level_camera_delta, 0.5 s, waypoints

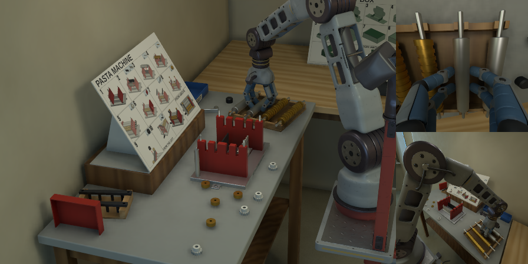R 178 944 1996, -1 100 1, -83 -1 55, 26, tips 19 -21 146, 18 21 147, -18 22 147, -18 -20 147. Base. Camera 976, -2 46 89, 100 5 0

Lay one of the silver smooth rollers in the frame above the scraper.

R500500500499500499480t500523490i500467484m500467484r500533483
